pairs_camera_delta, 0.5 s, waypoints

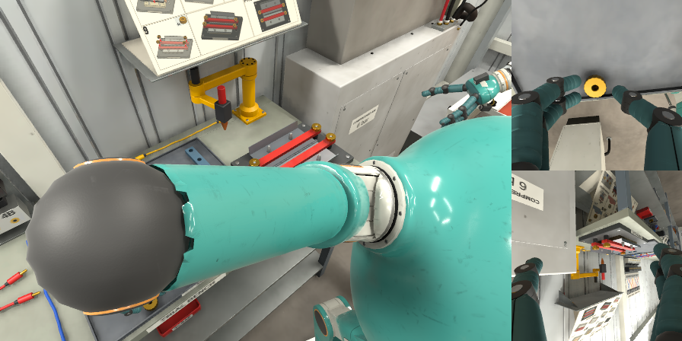R 525 -182 883, -83 36 42, -2 74 -67, 126, tips 0 -75 146, 12 74 147, -12 74 147. L -223 260 628, -1 67 74, 88 -35 33, 36, tips 0 27 145, 12 -26 146, -12 -26 147. Base. Camera 683, 0 -67 -74

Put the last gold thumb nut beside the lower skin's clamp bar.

R: position x=+0 y=+0 z=+0 rotation rx=-0.1 ry=+0.0 rz=-0.1 thumb thumb_x=+0 thumb_y=+0 thumb_z=+0 index index_x=+0 index_y=+0 index_z=+0 middle middle_x=+0 middle_y=+0 middle_z=+0 | L: position x=+0 y=+6 z=+0 rotation rx=-0.1 ry=+0.0 rz=+0.0 thumb thumb_x=+0 thumb_y=+1 thumb_z=-1 index index_x=+0 index_y=+0 index_z=+0 middle middle_x=+0 middle_y=+0 middle_z=+0
